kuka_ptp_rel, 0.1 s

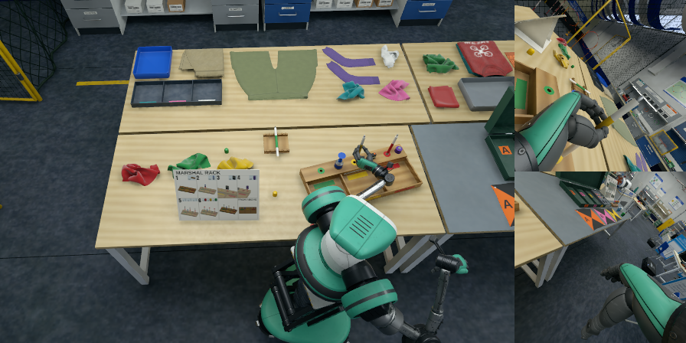R joints 50 37 -25 130 40 -114 45, 451 -168 256, 0 0 -100, 100 0 0, 96, tips 15 -12 123, 21 106 124, 4 106 125, -13 107 122, -28 104 102. L joints 25 5 10 87 89 101 -17, 428 532 195, 26 97 0, 97 -26 0, 8, tips 16 -36 124, 23 -60 125, 6 -59 124, -10 -43 56, -22 -42 51. Torso joints 259. Base. Camera -443 -362 1725, 17 51 -84, 95 -31 0

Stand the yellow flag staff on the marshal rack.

L: GRIP(0.0)
